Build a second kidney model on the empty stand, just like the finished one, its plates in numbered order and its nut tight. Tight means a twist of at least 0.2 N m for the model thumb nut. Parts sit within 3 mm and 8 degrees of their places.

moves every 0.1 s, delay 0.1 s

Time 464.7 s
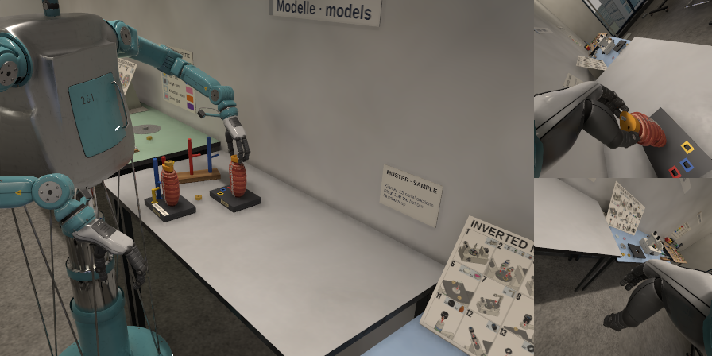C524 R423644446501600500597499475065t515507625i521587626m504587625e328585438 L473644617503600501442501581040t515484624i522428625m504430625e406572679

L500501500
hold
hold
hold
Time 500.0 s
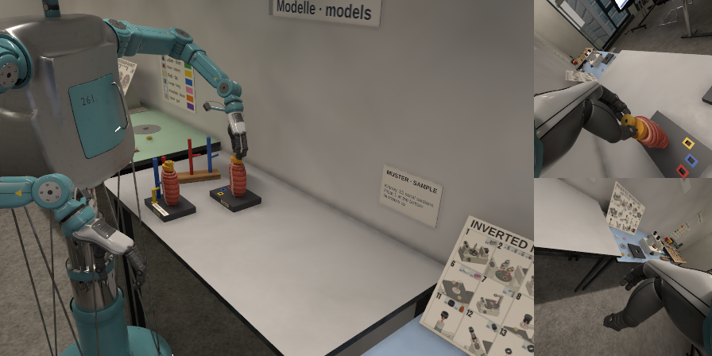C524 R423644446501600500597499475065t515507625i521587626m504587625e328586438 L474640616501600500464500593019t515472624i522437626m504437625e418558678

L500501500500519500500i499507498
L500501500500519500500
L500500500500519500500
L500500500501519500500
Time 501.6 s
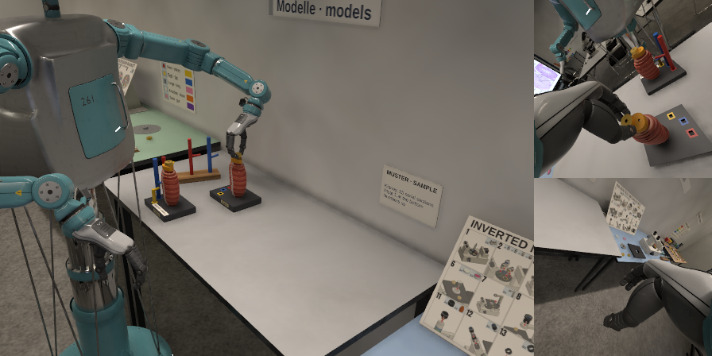C524 R423643446501600500597499475065t515507625i521587626m504587625e328586437 L473640616500600500567500574019t516472624i521437626m504437625e435565662

L501500500500519500500t498493499
L501500500501519500500
L501501500501519500500
L501501499500519499500
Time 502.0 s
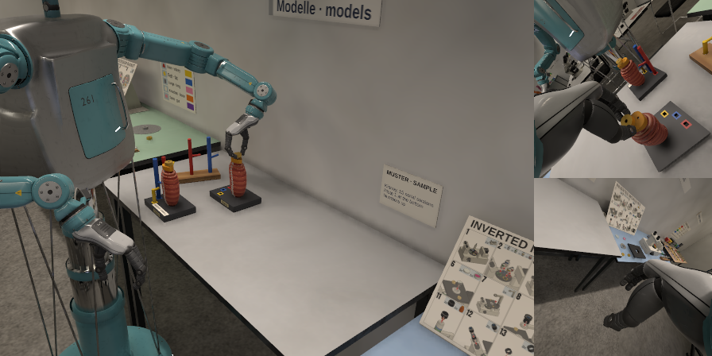C524 R423644446501600500597499475065t515507625i521587626m504587625e328586437 L473640617500600500587500550019t515472625i521437626m504437625e440566655

L501501499500519499500
L501501499500519500500
L501501499501519500500
L501501499501519500500
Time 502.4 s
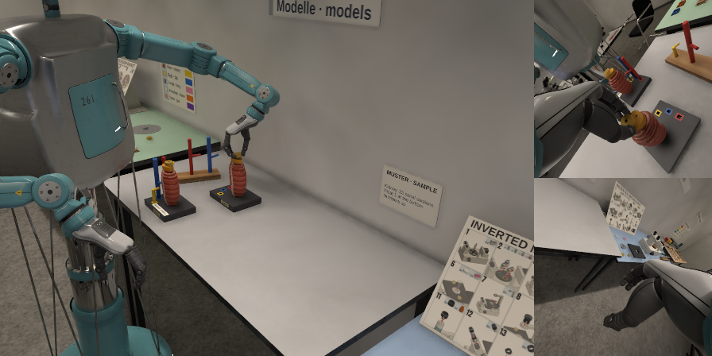C524 R423643446501600500597499475065t515507625i521587626m504587625e328586437 L473640617500600500597500524019t515472625i521437626m504437625e443566650

L501501499500519500500
L500500499500519500500
L500500499500519499500
L500501499500519499500
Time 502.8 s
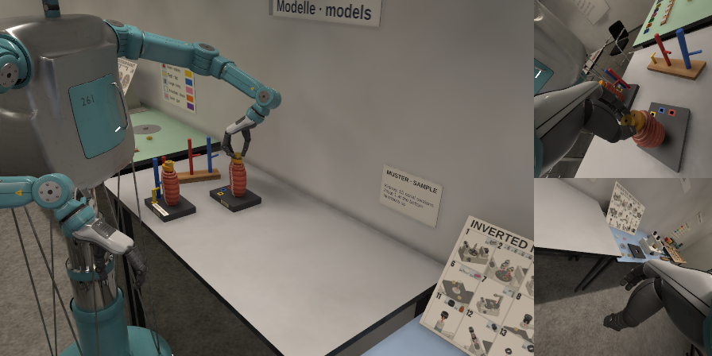C524 R423644446501600500597499475065t515507625i521587626m504587625e328586437 L473640617500600500600500496020t515472625i521437626m504437625e445566647

L500500499500519500500
L501500499500519500500
L500501499500519500500
L500501499500519500500
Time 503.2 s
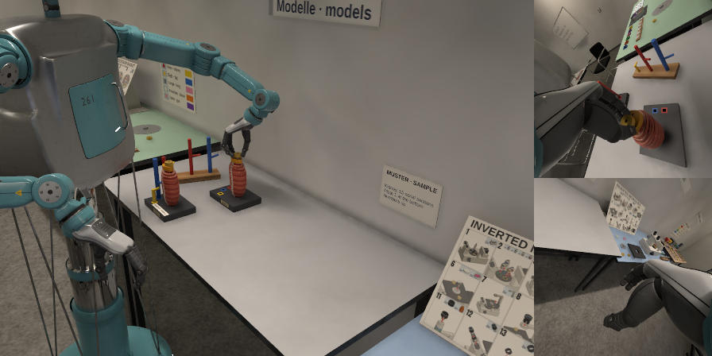C524 R423644446501600500597499475065t515507625i521587626m504587625e328586437 L473640617500600500595500469019t515472625i521437626m504437625e446565644

L500500499500519500500
L500500499500520499500
L500501499500520499500
L499501499500519500500
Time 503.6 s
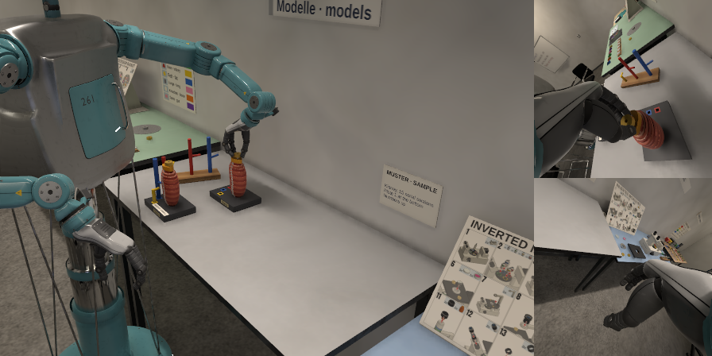C524 R423644446501600500597499475065t515507625i521587626m504587625e328586437 L474640617500600500582500443019t515472625i521437626m504437625e446564644

L499501499500519500500e502494499
L499501499500519500500
L499500499500519500500
L499500499500519500500
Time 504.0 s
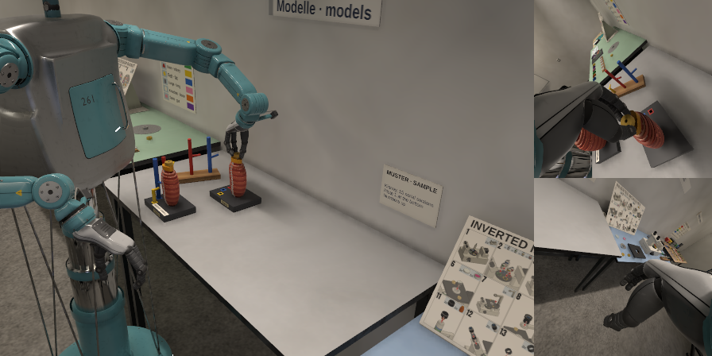C524 R423644446501600500597499475065t515507625i521587626m504587625e328586437 L474640617500600500563500422020t515472625i521437626m504437625e447562644

L499500499500519500500
L499500499500519500500
L499500499500519500500
L499500499500519500500
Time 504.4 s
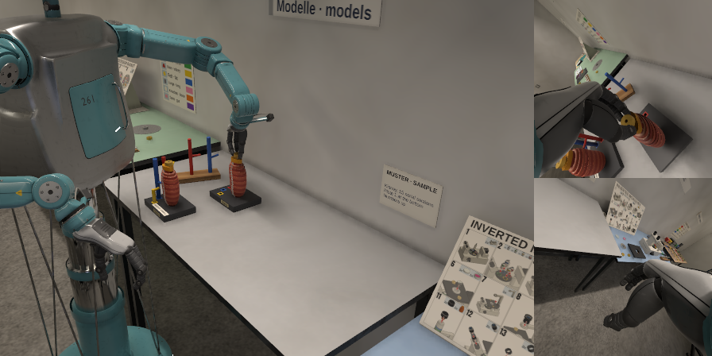C524 R423644446501600500597499475065t515507625i521587626m504587625e328586437 L474640617500600500539500408020t515472625i521437626m504437625e447561645

L499501499500519500500
L499501499499519500500
L499501499499519500500
L499501499500518500500
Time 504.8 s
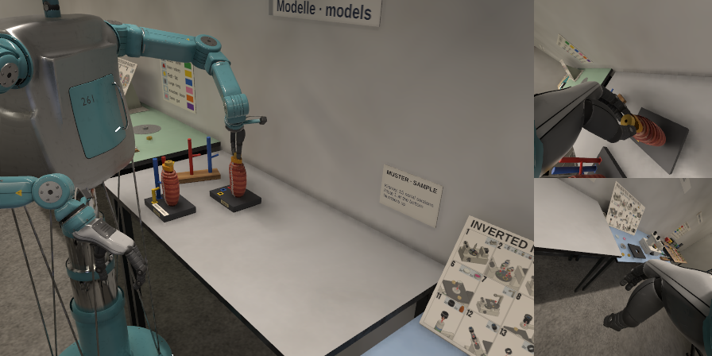C524 R423644446501600500597499475065t515507625i521587626m504587625e328586437 L474640617500600500512500401019t515472625i521437626m504437625e446559647

L498501499500515500500
L498501499500511500500
L499501499499508500500
L499501499499505500500
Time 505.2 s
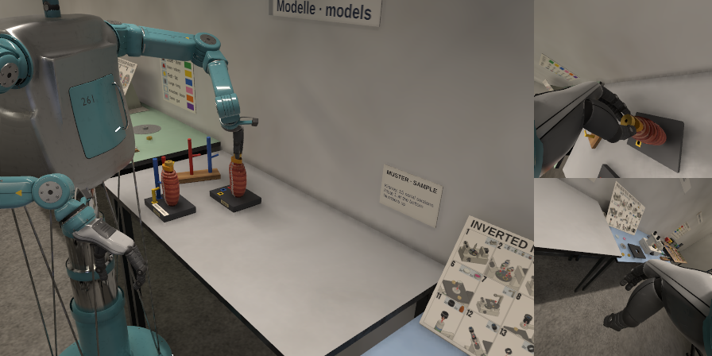C524 R423644446501600500597499475065t515507625i521587626m504587625e328586437 L474640617500600501492501400019t515472625i521437626m504437625e445558649

hold
hold
L499501499500500500500t499495499i500505499m500501500
Lt500498500i500502500
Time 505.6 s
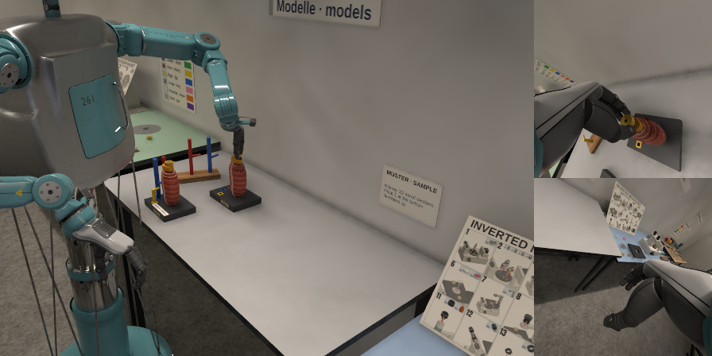C524 R423644446501600500597499475065t515507625i521587626m504587625e328586437 L474640617500600500489500401020t515472625i522437626m504437625e445558649

Lt500501500i500499500m500499500
Lt500502500
L499501500t500502500i500499500m500498500
Lt500503500i500498500m500498500
Lt500505500i500493499m500494500
Lt500507500i499490499m500492500
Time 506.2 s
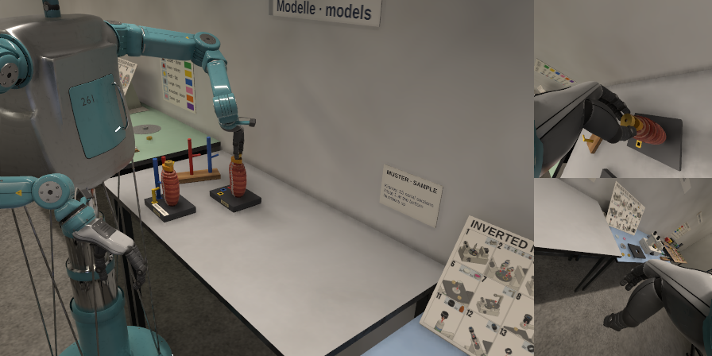C524 R423644446501600500597499475065t515507625i521587626m504587625e328586437 L473640617500600500489500401026t515474625i522434626m504434625e445558649

Lt500505500i499493499m500494500
Li500497500
Li500501500
hold
hold
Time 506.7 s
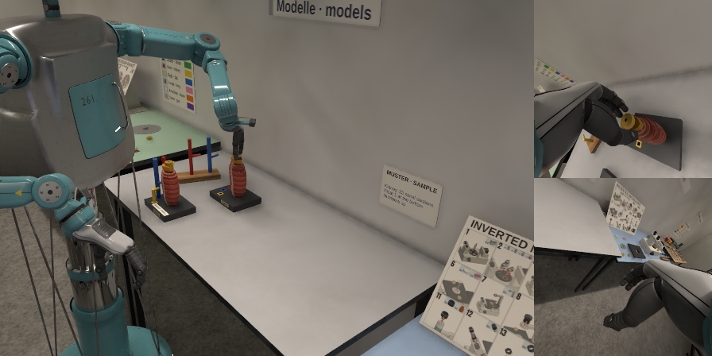C524 R423644446501600500597499475065t515507625i521587626m504587625e328586438 L473640617500600500489500401038t515480625i521427626m504427625e445558649

L500498500500498500500
L500496500500495500500t500499500
L501497500500491500500
L501499500500486500500
L500500500500477500500
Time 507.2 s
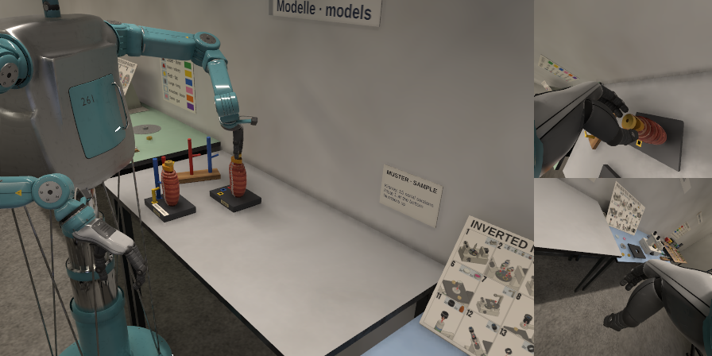C524 R423644446501600500597499475065t515507625i521587626m504587625e328586438 L474639617500600500499500400038t515480625i521427625m504427625e446559648

L500500500500470500500
L500500500500463500500
L500500500500458500500
L500500500500456500500
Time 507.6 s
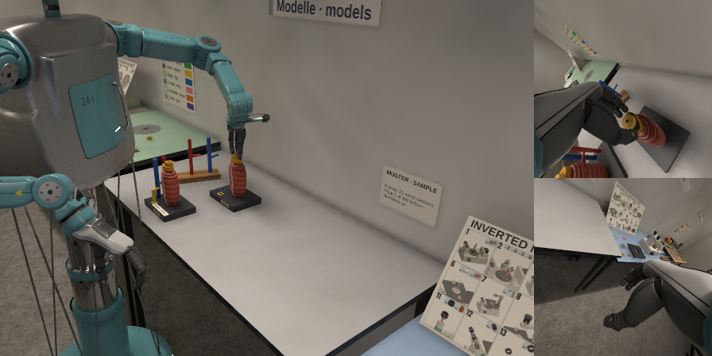C524 R423644446501600500597499475065t515507625i521587626m504587625e328586437 L474639617500600500545500411037t515479625i521427625m504427625e447562644

L500500500500455500500
L500500500499455500500
L500500500499456500500
L500500501500456500500e496501508
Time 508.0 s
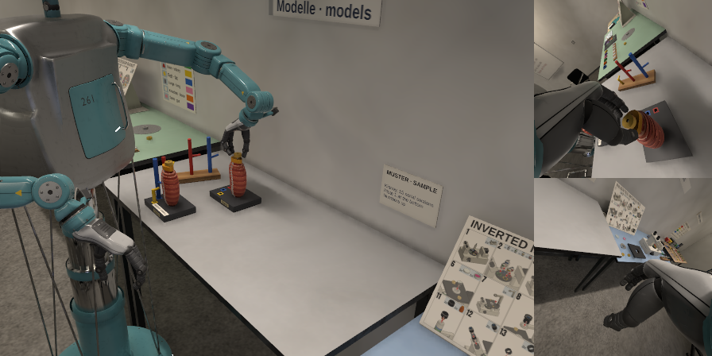C524 R423644446501600500597499475065t515507625i521587626m504587625e328586438 L474639616500600500590500457037t515479625i521427625m504427625e446565645

L500500500500455500500
L500499500500455500500
L500500501500456500500
L500500501500456500500
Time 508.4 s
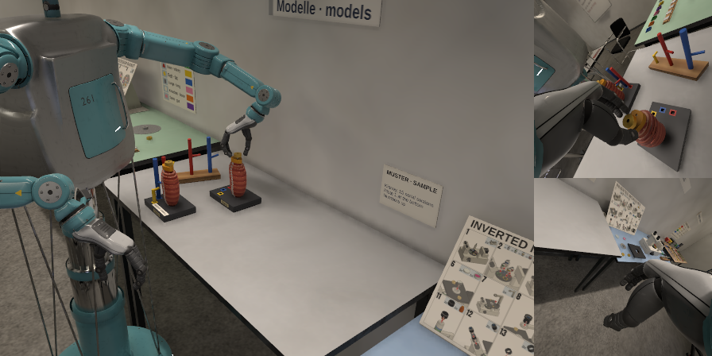C524 R423644446501600500597499475065t515507625i521587626m504587625e328586438 L474639616500600500598500522037t515479625i521427625m504427625e442565651

L500500500499455500500
L500500500499455500500
L500500500499455500500
L499500501500455499500
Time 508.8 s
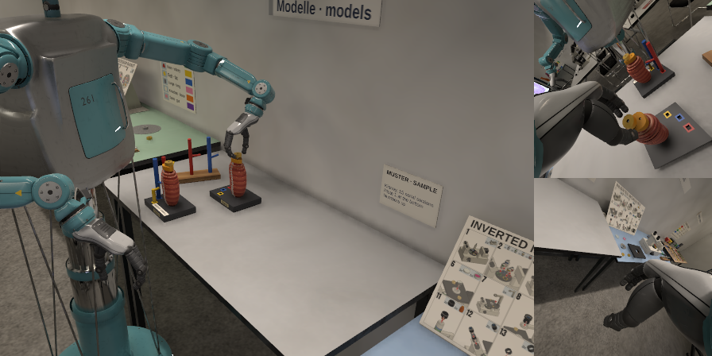C524 R423644446501600500597499475065t515507625i521587626m504587625e328586438 L474639616500600500564500577037t515479625i521427625m504427625e433565664

L499500501500455499500
L499500500499456500500
L499501500499457500500
L499501500500461499500
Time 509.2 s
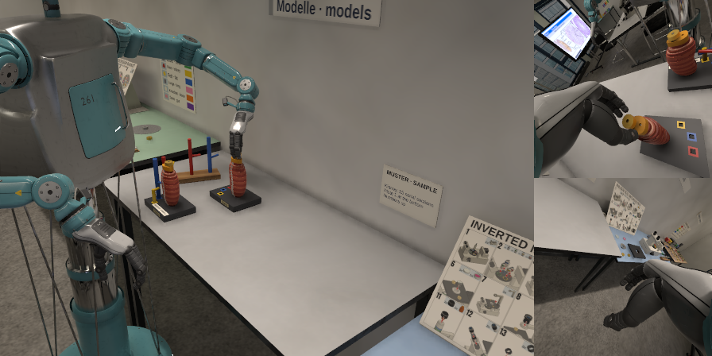C524 R423644446501600500597499475065t515507625i521587626m504587625e328586438 L474639617500600500503500600037t515479625i521427625m504427625e422560675

L499500500500466499500
L499501499499473499500
L500502499499480500500
L500502499500486500500
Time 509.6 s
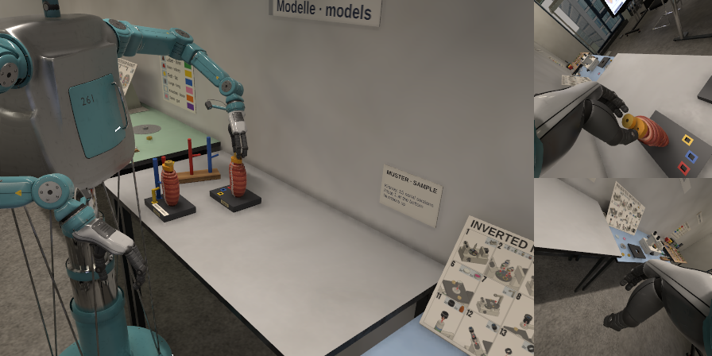C524 R423644446501600500597499475065t515507625i521587626m504587625e328586438 L474639617500600500458500591037t515479625i521427625m504427625e416557679

L500502499500491500500
L499501500500495500500
L500500500500497500500
L500500500
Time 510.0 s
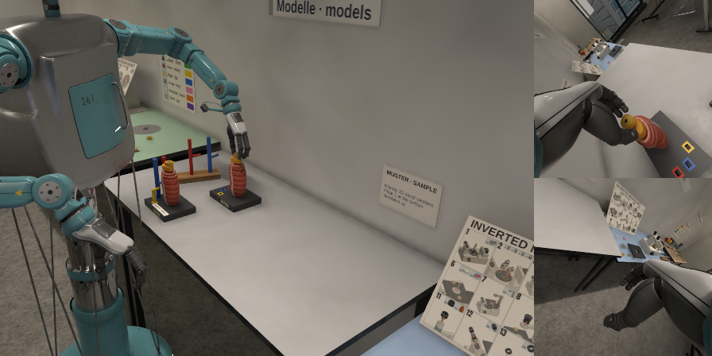C524 R423644446501600500597499475065t515507625i521587626m504587625e328586438 L474640617500600500447500585037t515479625i521427625m504427625e416557680

hold
hold
hold
Lt500493500i500505500m500505500
hold
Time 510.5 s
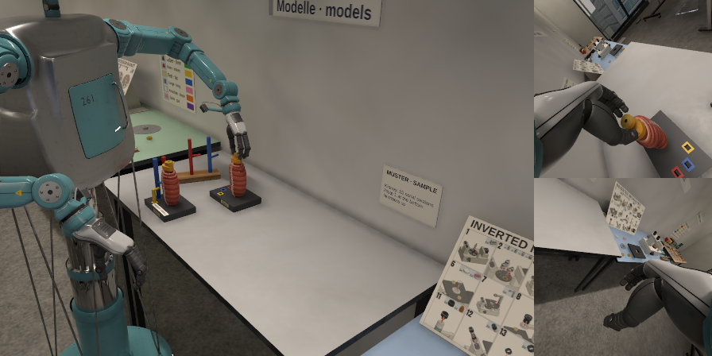C524 R423644446501600500597499475065t515507625i521587626m504587625e328586438 L474640617500600500446500584035t515478625i521428626m504428625e416557680

Lt500493500i500506500m500505500
Lt500494500i500506500m500505500
Lt500499499i500506500m500505500
Li500506500m500505500
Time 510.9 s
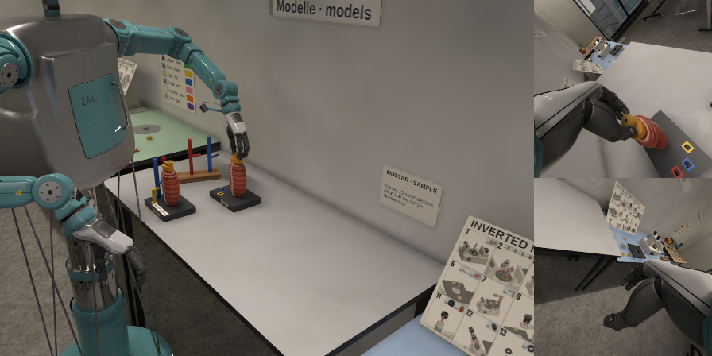C524 R423644446501600500597499475065t515507625i521587626m504587625e328586438 L474640617500600500446500584022t515472625i521435626m504435625e416557680

Li500501500m500505500
Lm500505500
Lt500496500i500504499m500500499
Lt500493499i500507499m500501499
Lt500494499i500506499
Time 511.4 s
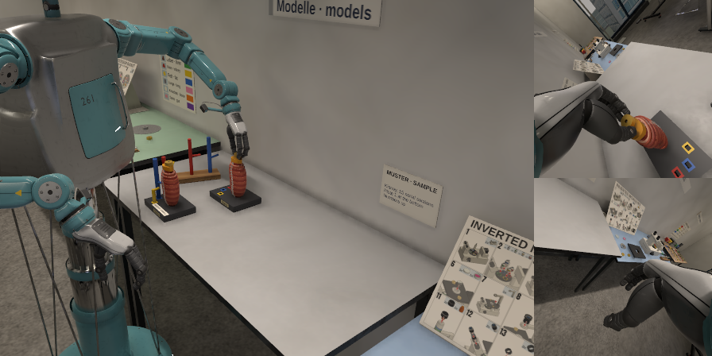C524 R423644446501600500597499475065t515507625i521587626m504587625e328586438 L474640616500600500446500584020t515472625i522437626m504437625e416557680

hold
hold
L500500500500503500500
L500500500500507500500
L500500500500511500500
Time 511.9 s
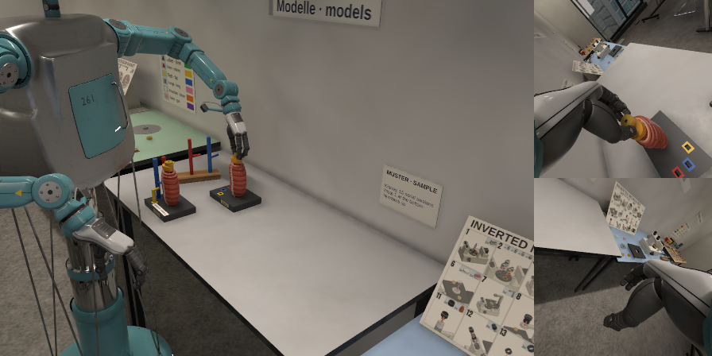C524 R423644446501600500597499475065t515507625i521587626m504587625e328586438 L474640616500600500450500587020t516472625i522437626m504437626e416557679

L500501500500513500500
L500501500500516500500
L500501500500518500500i499505498e509502494
L500501500500519500500t500494498
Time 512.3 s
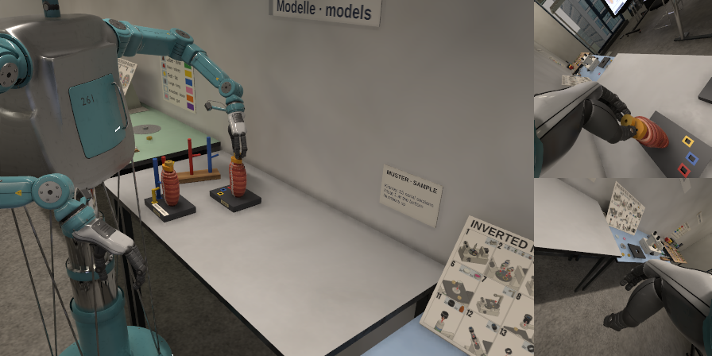C524 R423644446501600500597499475065t515507625i521587626m504587625e328585438 L474640616500600500471500596020t516473625i521438626m504438625e419558678

L500501500500519500500
L500501501500519500500t500493498
L500500501500520500500
L500500500501520500500
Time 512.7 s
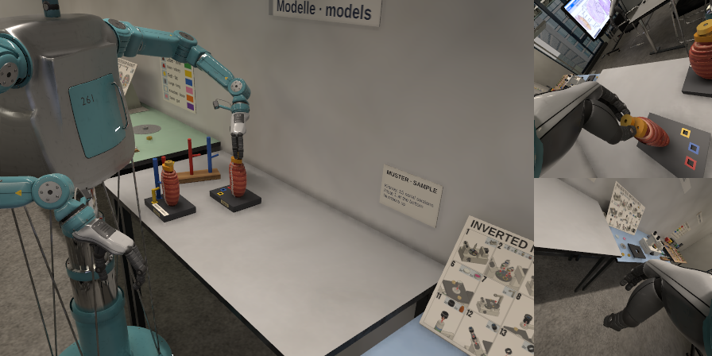C524 R423644446501600500597499475065t515507625i521587626m504587625e328586438 L473640616500600500499500600020t516472624i521437626m504438625e423560675

L501500500501519500500i500506499
L501500500500519500500
L500500500500519500500
L500500500500519500500
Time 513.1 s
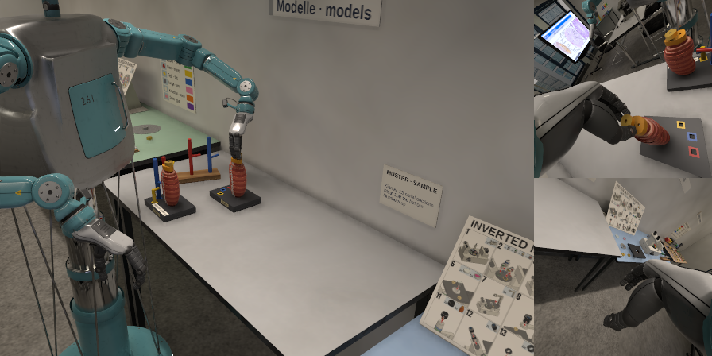C524 R423644446501600500597499475065t515507625i521587626m504587625e328586438 L473640616500600500527500596020t516472624i521438626m504438625e427563670

L500500500501519500500
L500500500501519500500
L500500500500518500500
L501500500500518500500
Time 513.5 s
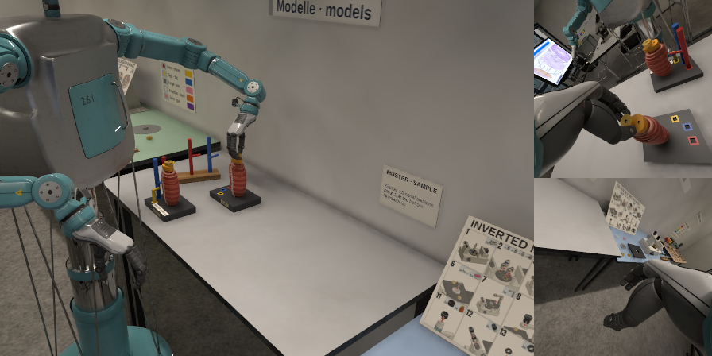C524 R423644446501600500597499475065t515507625i521587626m504587625e328586438 L473640617500600500553500585020t516472624i521438626m504438625e432564665

L501500500500519500500t499494499m500502499
L500500500501519500500
L500500500501519500500
L500501500500519500500
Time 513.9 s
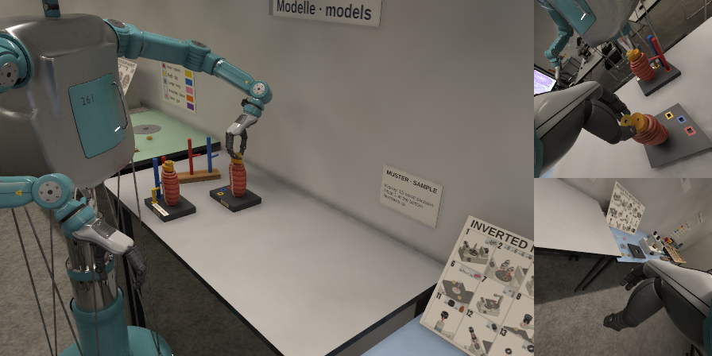C524 R423644446501600500597499475065t515507625i521587626m504587625e328585438 L473640617500600500574500567020t516472624i521438626m504438625e436566660

L500501500500519500500
L500500500501519500500
L501500500501519500500
L501500500500519500500
